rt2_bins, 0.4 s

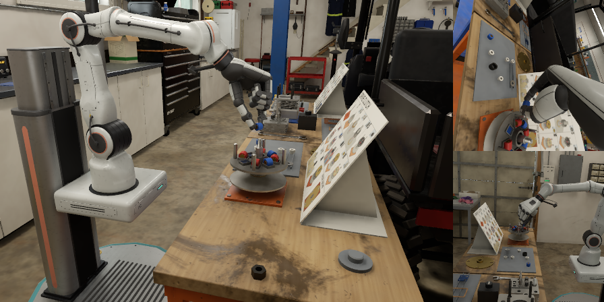R 564 17 168, 33 -27 -90, 63 78 0, 3, tips 21 48 176, 23 82 178, 9 64 89, -14 61 80, -31 59 72. Base. Camera 718 -954 419, -23 91 -33, 97 25 1

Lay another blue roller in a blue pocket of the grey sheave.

0 128 124 128 128 126 126 255 128 128 128 128 128 128 128 128 128 128 128 128 128 128 128 128 128 128
